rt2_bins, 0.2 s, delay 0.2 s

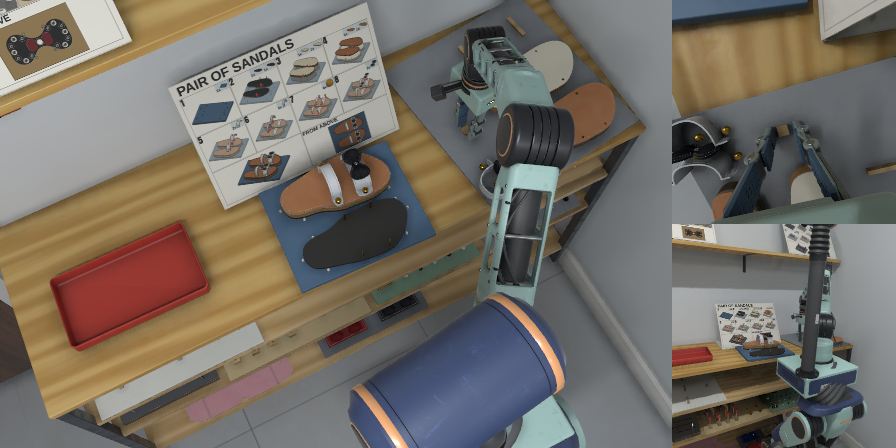R 526 -278 31, 0 0 -100, 99 12 0, 30. Base. Camera -124 277 1428, 38 -13 -92, -44 -90 -5

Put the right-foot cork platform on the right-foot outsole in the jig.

0 128 129 127 128 128 128 214 128 128 128
